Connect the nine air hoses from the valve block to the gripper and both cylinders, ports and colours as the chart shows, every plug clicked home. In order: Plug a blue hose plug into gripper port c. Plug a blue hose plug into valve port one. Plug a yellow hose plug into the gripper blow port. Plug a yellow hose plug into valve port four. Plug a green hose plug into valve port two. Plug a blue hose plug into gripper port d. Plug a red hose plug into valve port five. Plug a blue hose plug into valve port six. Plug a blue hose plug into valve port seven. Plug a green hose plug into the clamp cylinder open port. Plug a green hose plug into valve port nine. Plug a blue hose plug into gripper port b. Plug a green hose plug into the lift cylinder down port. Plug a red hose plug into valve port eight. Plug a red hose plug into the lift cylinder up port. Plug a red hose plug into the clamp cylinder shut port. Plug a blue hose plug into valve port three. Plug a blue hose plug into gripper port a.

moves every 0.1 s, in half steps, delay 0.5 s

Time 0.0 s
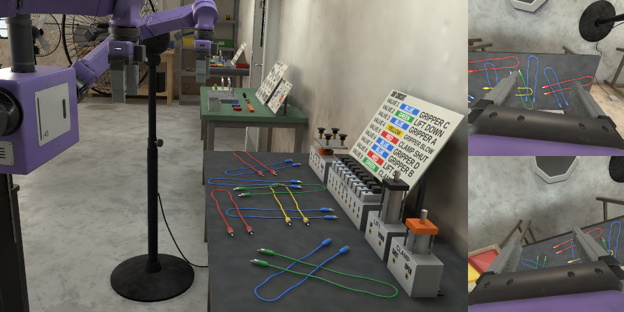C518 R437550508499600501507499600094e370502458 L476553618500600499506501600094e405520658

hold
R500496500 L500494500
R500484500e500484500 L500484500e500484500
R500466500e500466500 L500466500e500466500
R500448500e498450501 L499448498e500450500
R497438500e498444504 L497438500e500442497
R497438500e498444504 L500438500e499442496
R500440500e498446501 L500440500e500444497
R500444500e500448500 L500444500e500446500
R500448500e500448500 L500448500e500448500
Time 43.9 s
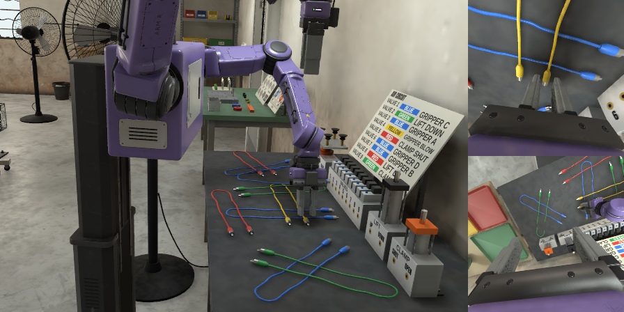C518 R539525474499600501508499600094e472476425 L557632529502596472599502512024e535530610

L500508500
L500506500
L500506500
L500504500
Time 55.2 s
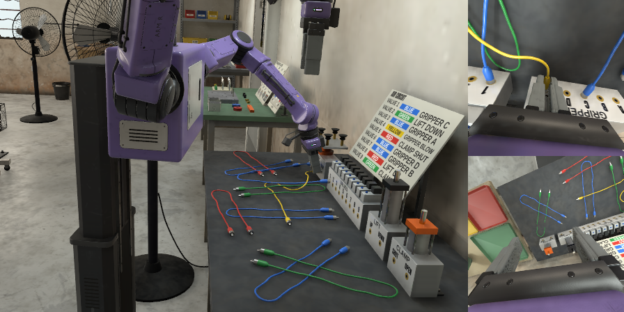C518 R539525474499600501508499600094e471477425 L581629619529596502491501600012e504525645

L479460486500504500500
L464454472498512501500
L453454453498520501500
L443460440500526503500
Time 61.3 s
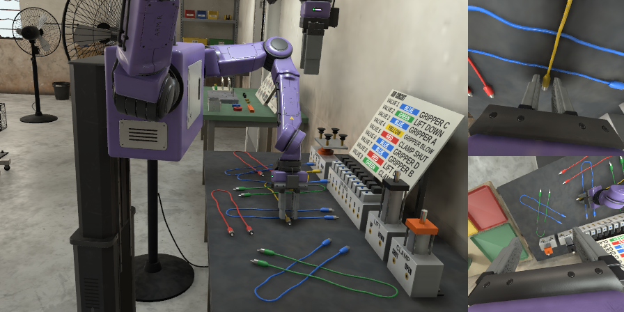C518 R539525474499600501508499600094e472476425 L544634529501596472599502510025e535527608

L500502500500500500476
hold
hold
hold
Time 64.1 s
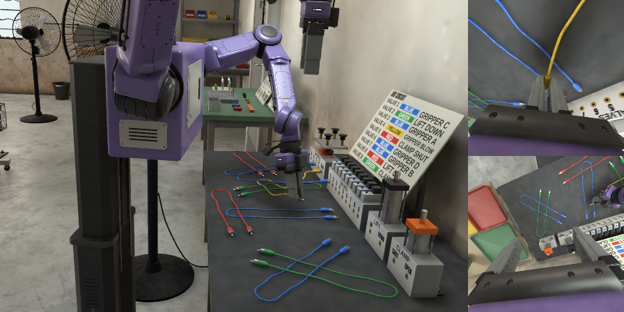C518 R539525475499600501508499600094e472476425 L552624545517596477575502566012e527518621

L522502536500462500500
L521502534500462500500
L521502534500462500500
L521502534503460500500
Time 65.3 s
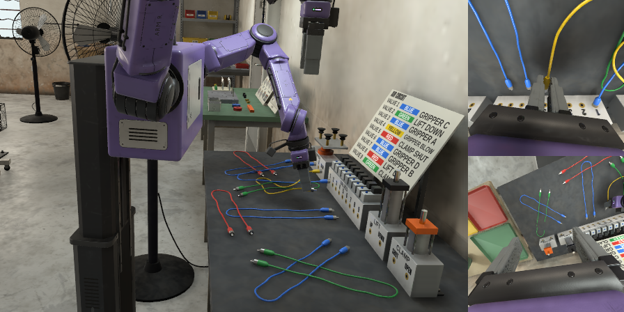C518 R539525474499600501508499600094e472476425 L563624562527596494515502599012e523518625

L538510507
L522504503499498498500
hold
hold
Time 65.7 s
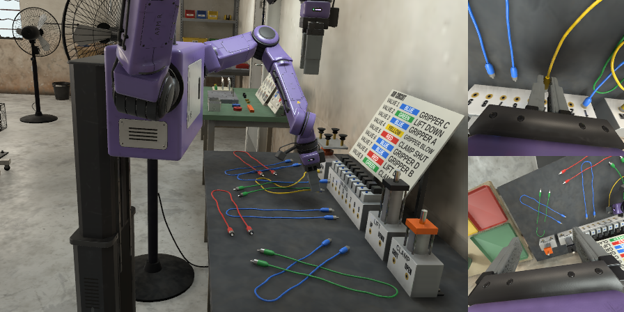C518 R539525475499600501508499600094e472476425 L572627567528596500497501600012e526520623

hold
hold
L502500499
L506500498
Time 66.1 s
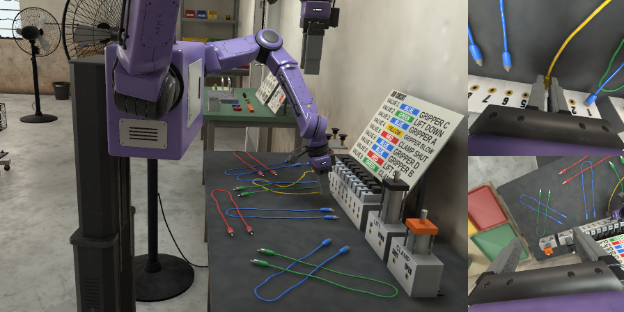C518 R539525474499600501508499600094e472476425 L579629569528596501492502600012e528522621

L509500498
L509500498
L509500498
L510500500
hold
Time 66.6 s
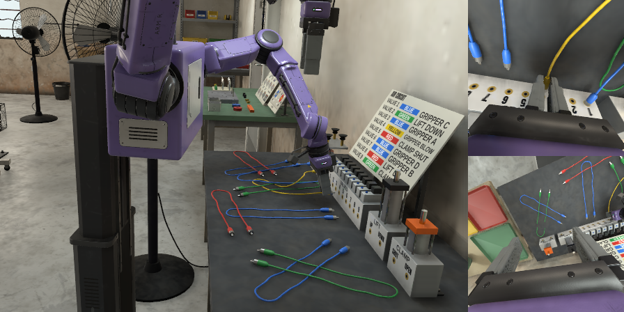C518 R539525474499600501508499600094e472476425 L580629569528596501491502600012e528522621

L506500501
L504500499
L504498499
L504498499
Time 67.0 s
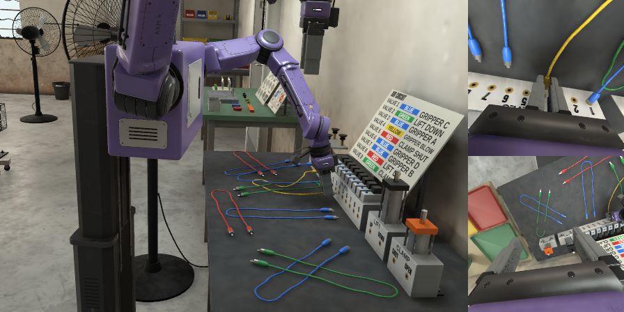C518 R539525474499600501508499600094e472476425 L581629568528596501491502600012e528522620

L506498501
L506500501
L507500502
L508500501
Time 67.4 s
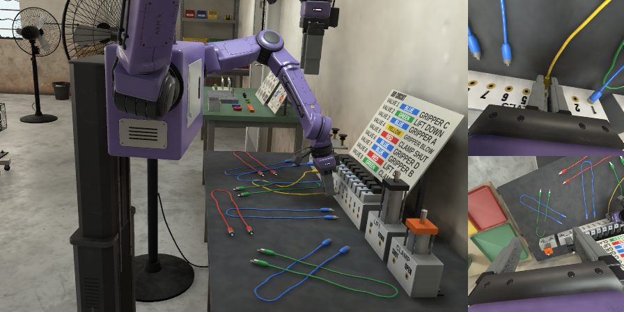C518 R539525475499600501508499600094e472476425 L582629568528596501491502600012e529523620

hold
L508500501
L508500501
L510500500
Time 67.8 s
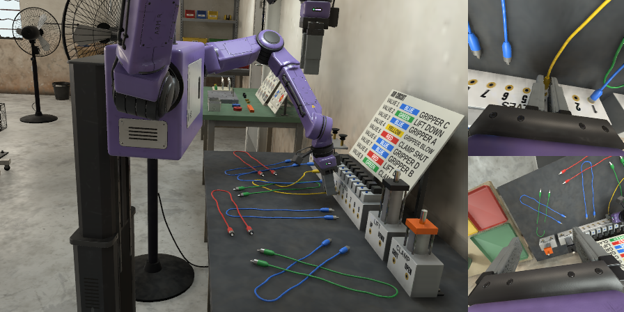C518 R539525474499600501508499600094e472476425 L583629568528596501491502600012e529523620

L511500502
L513502500
L514502502
L514502502
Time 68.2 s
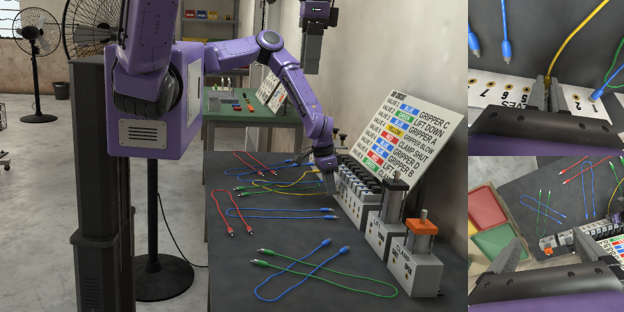C518 R539525474499600501508499600094e472476425 L583629568528596501492502600012e529523619

L517500502
hold
L518500501
hold
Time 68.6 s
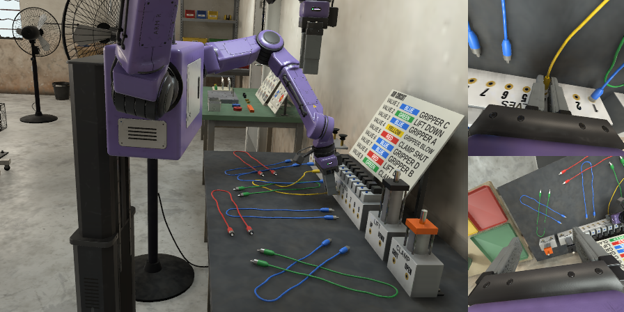C518 R539525474499600501508499600094e472476425 L584629568527596501491502600012e529523619

hold
hold
L508500501
L506500501
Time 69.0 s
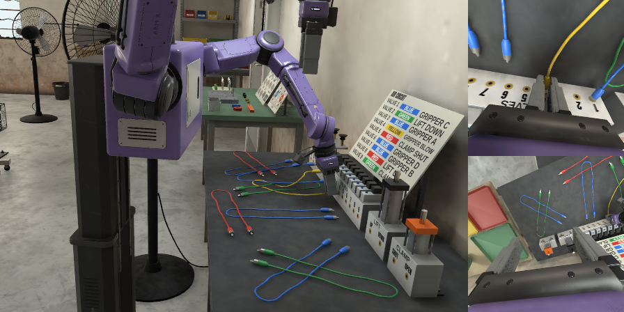C518 R539525474499600501508499600094e472476425 L584629568527596501492502600012e529523619

L503500500
L500500500
L497500500
hold
L494500499
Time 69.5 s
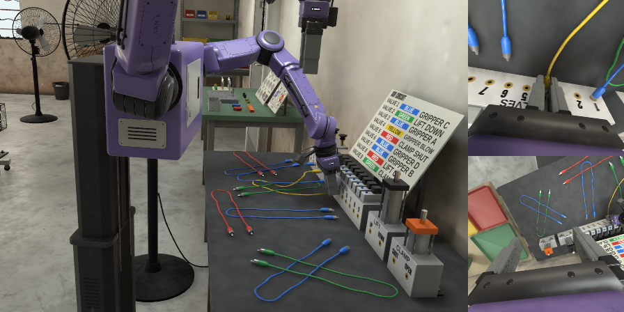C518 R539525475499600501508499600094e472476425 L585629568527596501491502600012e529523619

hold
hold
hold
hold
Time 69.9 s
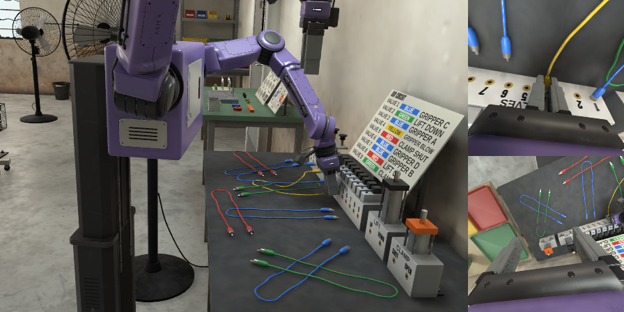C518 R539525474499600501508499600094e472476425 L585629568528596501491502600012e529523619

L497500500501500502514
L499500498501500502512
hold
L500498500
L498488501e493498510
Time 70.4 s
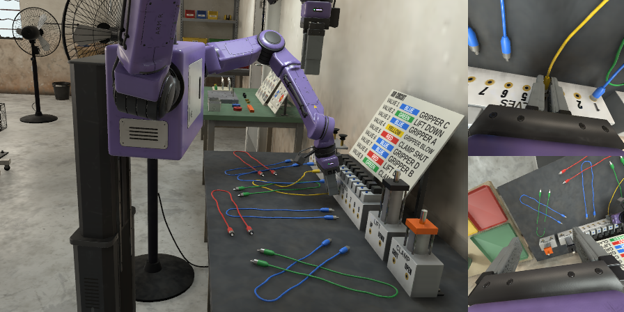C518 R540525474499600501508499600094e472476425 L585629568529596501492502600012e529523619

L493474500500502500500
L483462500499508498500
L473458498499518498500
L465464496499528498500
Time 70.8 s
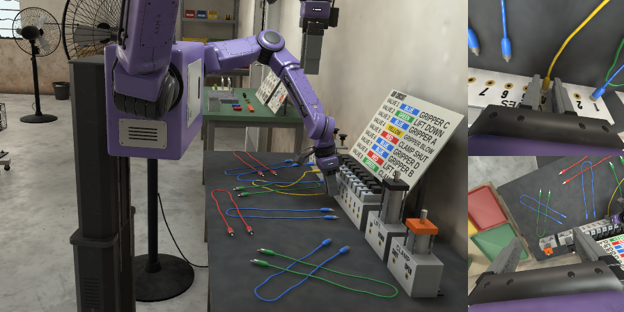C518 R539525474499600501508499600094e472476425 L584629568528596501491501600024e529523618

L461470494500538500500
L458478494500542500500e467498540
L458480497500544500500
L458480497499544498500
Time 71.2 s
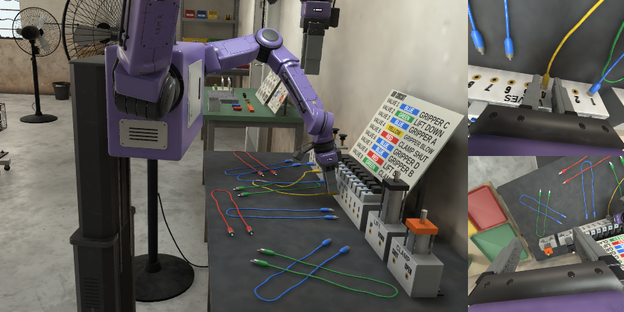C518 R539525475499600501508499600094e472476425 L583625568528596500494502600024e528521621

L455480496499546498500
L455480496499546498500
L455482496500546500500
L456482498502544499500
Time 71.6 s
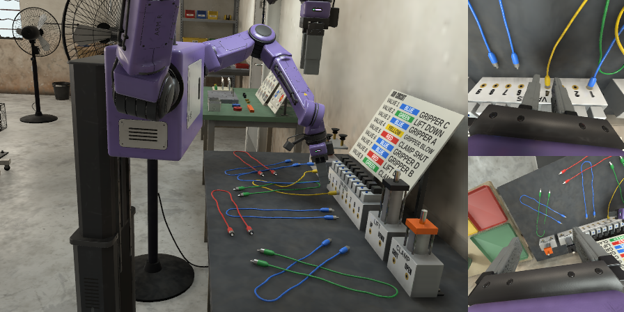C518 R539525474499600501508499600094e472476425 L576620568528596494516502599024e522518627

L456484498502544499500
L459486498500544500500e465516534
L464490499500546500500
L470496500500546500500
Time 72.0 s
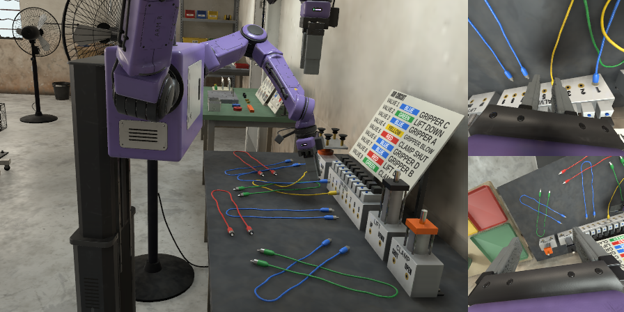C518 R539525475499600501508499600094e472476425 L568616567527595485542502591024e516519634

L474500502500546500500
L477502502500544500500
L474502502500544500500
L472502503500544500500
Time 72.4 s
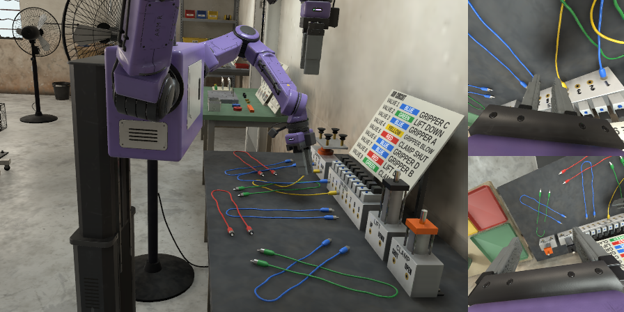C518 R539525474499600501508499600094e472476425 L561613567523595479564501577024e510520640

L472502503500546500500
L474502502500546500500
L474502502501546502500e488516511
L474502502501546502500
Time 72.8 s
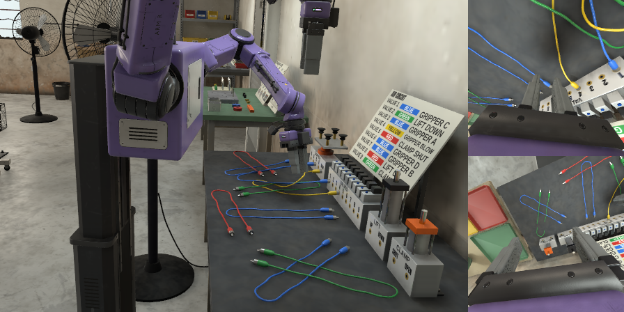C518 R539525474499600501508499600094e472476425 L556613567516595474583501556024e505523643

L474502505501546502500
L474502505500544500500
L474500505498544501500
L472500503498544501500
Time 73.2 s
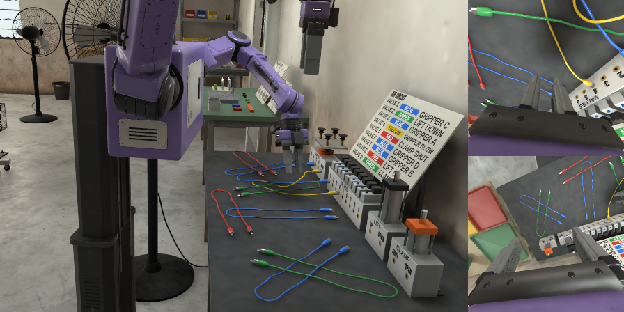C518 R539525475499600501508499600094e472476425 L551614568509595471595501532024e503525646

L474500505500546500500
L475500504500544500500
L476500505500540500500
L480500503500532500500
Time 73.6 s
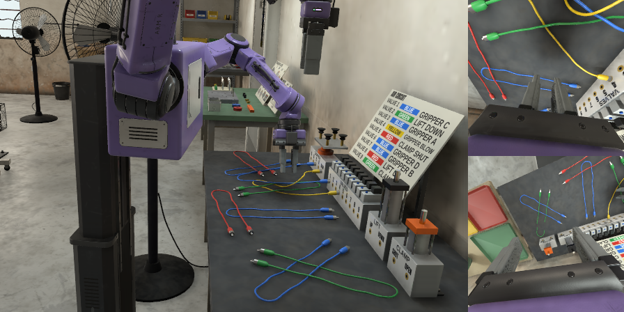C518 R539525474499600501508499600094e472476425 L547614569501595470600501505024e501527647

L485502504500524500500
L491502502
hold
hold
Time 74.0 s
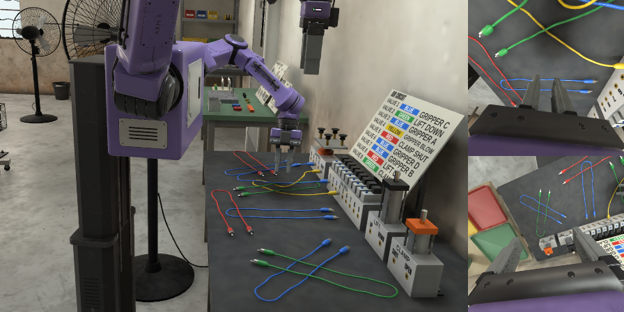C518 R539525474499600501508499600094e472476425 L542614570492595470598501479024e500528648

hold
L493502500500506500500
L486506501500512500500
L474512502502522499500
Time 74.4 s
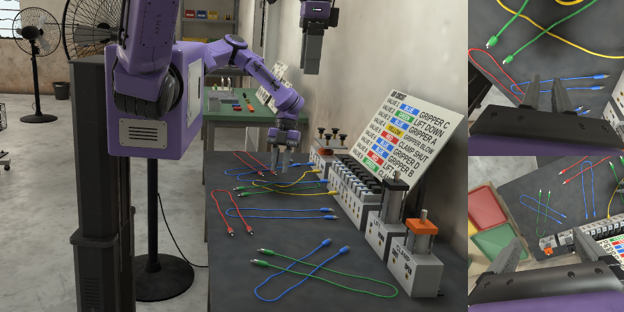C518 R539525475499600501508499600094e472476425 L540614570489595471594501466024e500528648

L465516504502528499500
L458520504503534500500
L454522505503536500500
L454522505502540499500e497514502
L452522506502540499500
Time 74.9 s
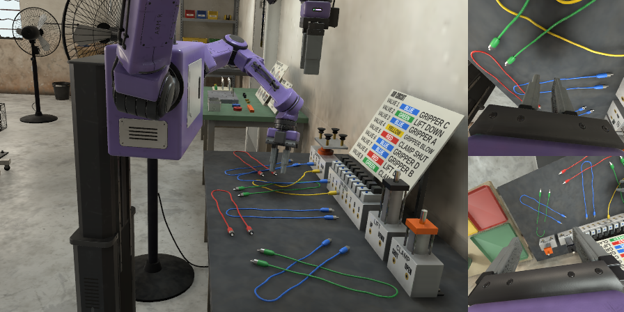C518 R539525474499600501508499600094e472476425 L538615571487595472592501462024e500528648

L452522506502540499500
L452522506502538499500
L452524506502538499500
L454524505501538502500
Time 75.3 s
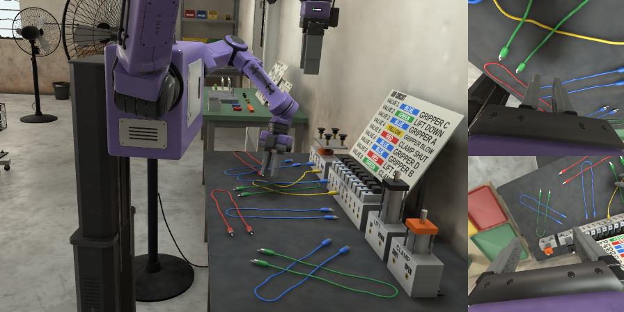C518 R539525475499600501508499600094e472476425 L531618571482596476583502444024e500529648

L456526505501536502500
L464528505502532499500
L475530504502522499500
L484528502
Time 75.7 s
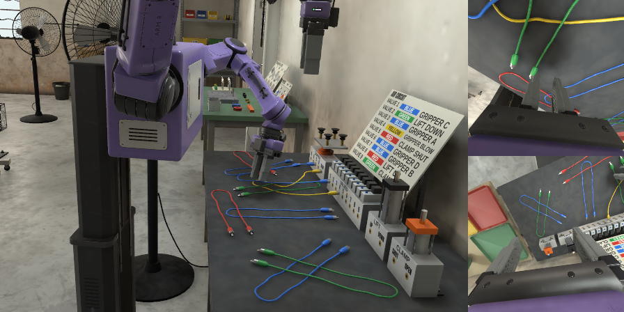C518 R539525475499600501508499600094e472476425 L523622573478596482568501426024e499531648

L494520502500504500500
hold
L500502500
hold
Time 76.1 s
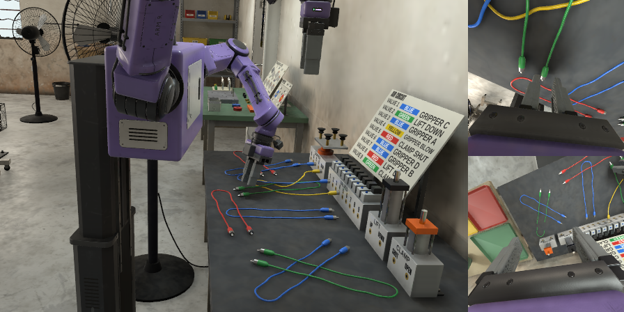C518 R539525474499600501508499600094e472476425 L516627574475596487551502414024e501532648

hold
L502502499
L502506499
L502512499
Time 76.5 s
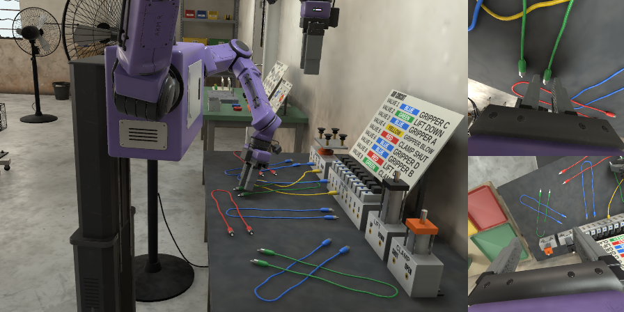C518 R539525475499600501508499600094e472476425 L515630574475596488548502412024e503533647

L502514499
L502514499
L502512499
L500512500
L500514500
L500512500
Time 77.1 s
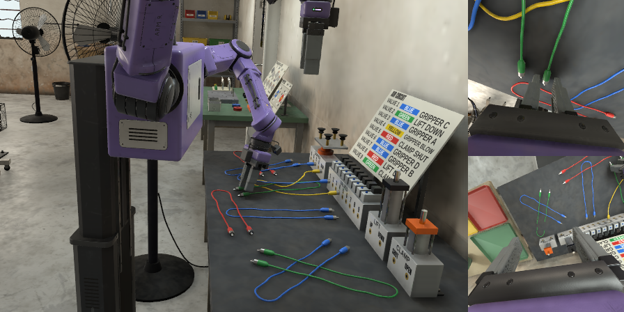C518 R539525474499600501508499600094e472476425 L515631574475596488548502412024e504533646

L501510502
L500506500
L500506500
hold
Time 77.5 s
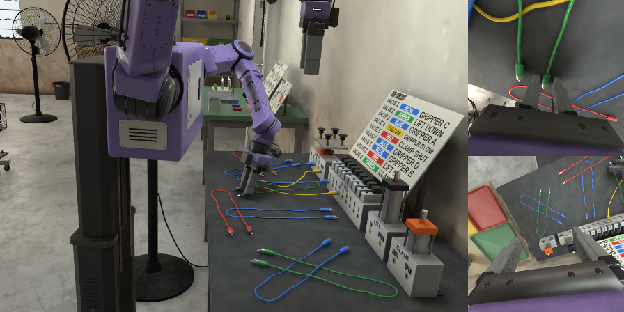C518 R539525474499600501508499600094e472476425 L515633574475596488548502412024e505533645

hold
hold
L500500500498500501476
hold
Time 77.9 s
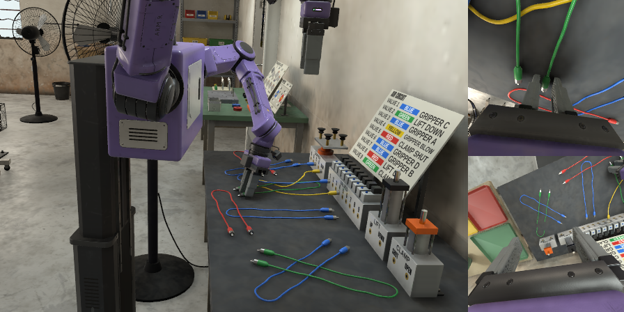C518 R539525474499600501508499600094e472476425 L515635574475596488548502412024e506534645

L500502500
hold
hold
hold
hold
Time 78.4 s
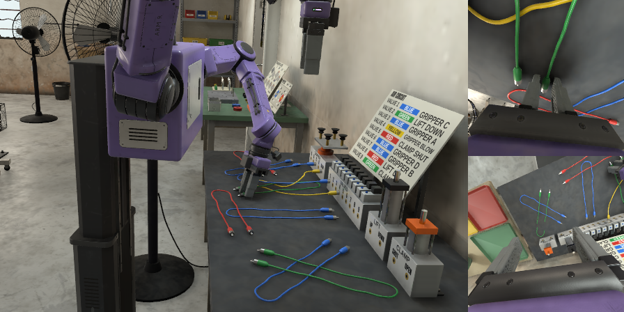C518 R539525474499600501508499600094e472476425 L515636574475596488548502412024e507534644

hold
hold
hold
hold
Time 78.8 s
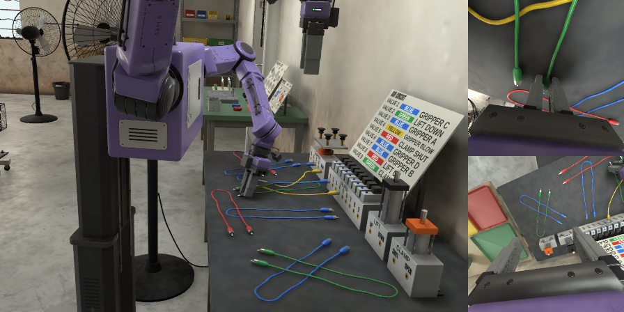C518 R539525475499600501508499600094e472476425 L515636574474596488548502412016e507534645

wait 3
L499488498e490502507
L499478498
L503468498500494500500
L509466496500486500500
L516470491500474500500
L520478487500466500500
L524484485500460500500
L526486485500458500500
